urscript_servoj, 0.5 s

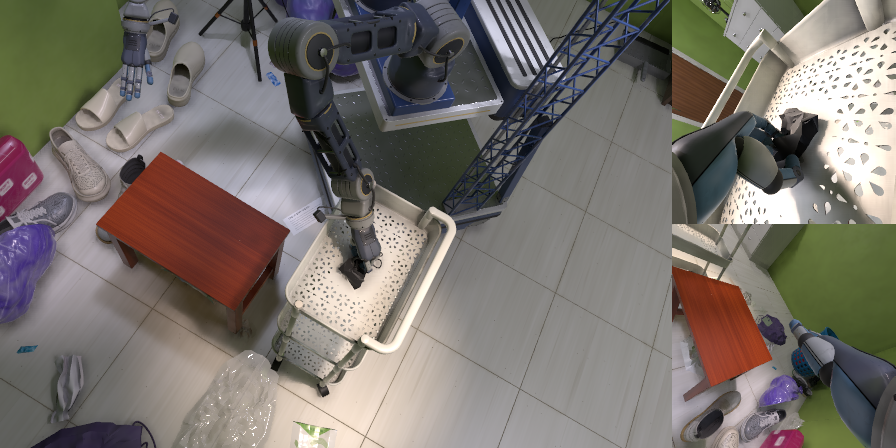R joints 34 90 61 62 -28 42 -74, 830 -98 633, 2 10 -99, 36 93 10, 27, tips 47 87 62, 22 122 80, 4 131 84, -14 119 85. L joints 12 68 -38 126 16 -20 63, 422 501 619, -2 7 -100, 23 -97 -7, 10, tips 14 -23 91, 15 -55 92, 6 -37 62, -8 -34 55. Torso joints 416. Camera 794 878 1842, -25 -35 -90, -95 28 16
servoj([0.5925, 1.5705, 1.0638, 1.0783, -0.4963, 0.7301, -1.2911]) # right
rq_move(171) # right
set_thumb([0.047, 0.087, 0.062]) # right
set_index([0.022, 0.122, 0.080]) # right
set_middle([0.004, 0.131, 0.084]) # right
set_ring([-0.014, 0.119, 0.085]) # right
servoj([0.2037, 1.1894, -0.6620, 2.2023, 0.2763, -0.3431, 1.0997]) # left
rq_move(223) # left
set_thumb([0.014, -0.023, 0.091]) # left
set_index([0.015, -0.055, 0.092]) # left
set_middle([0.006, -0.037, 0.062]) # left
set_ring([-0.008, -0.034, 0.055]) # left
set_torso([0.416])

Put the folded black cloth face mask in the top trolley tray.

set_middle([0.004, 0.130, 0.085]) # right
set_ring([-0.015, 0.122, 0.082]) # right
servoj([0.1923, 1.1492, -0.6784, 2.2266, 0.2678, -0.3299, 1.0870]) # left
set_thumb([0.014, -0.024, 0.091]) # left
set_index([0.014, -0.055, 0.092]) # left
